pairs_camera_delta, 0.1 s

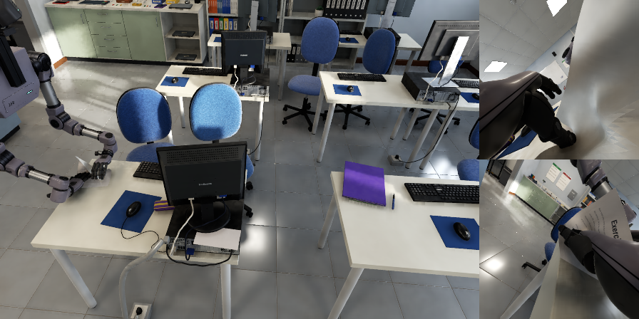R -945 179 1765, -1 46 89, 4 -89 46, 26, tips 55 104 74, 30 140 100, 5 150 106, -20 144 98, -44 121 85. L -813 103 1721, -2 100 -9, -1 9 100, 81, tips 15 0 124, 25 -96 126, 5 -96 125, -15 -96 122, -38 -94 107. Base. Camera 1979, 2 -77 -64

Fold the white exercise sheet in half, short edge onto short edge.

R: position x=-4 y=+21 z=-27 rotation rx=-0.1 ry=+0.0 rz=+0.0 grip=+2 thumb thumb_x=+0 thumb_y=+0 thumb_z=+0 index index_x=+0 index_y=+3 index_z=-3 middle middle_x=+0 middle_y=+2 middle_z=-3 ring ring_x=+0 ring_y=+0 ring_z=-1 little little_x=+0 little_y=+1 little_z=+1 | L: position x=+0 y=+2 z=+2 rotation rx=-0.2 ry=+0.2 rz=-0.1 grip=+11 thumb thumb_x=-3 thumb_y=+10 thumb_z=-2 index index_x=+0 index_y=+0 index_z=+0 middle middle_x=+0 middle_y=+0 middle_z=+0 ring ring_x=+0 ring_y=+0 ring_z=+0 little little_x=+0 little_y=+0 little_z=+0 | base forward=+0 left=+0 turn_left=+0.0
